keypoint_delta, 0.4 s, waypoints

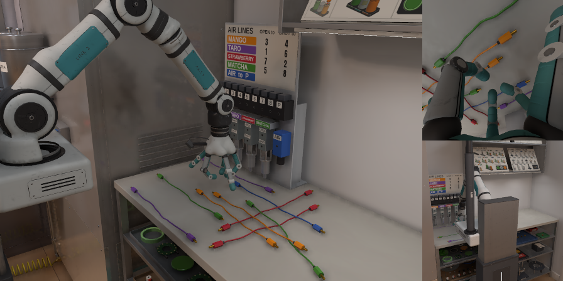R 27 519 1160, 0 100 -1, 81 0 59, 29, tips 0 -22 133, 113 -37 129, 13 18 132, -13 18 132, -113 -37 129. Base. Camera 594, 0 32 95, 100 0 0

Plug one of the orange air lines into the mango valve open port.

R497522500494500500505500500t500499500i500500500m500500500r500500500l500500500 B500500500
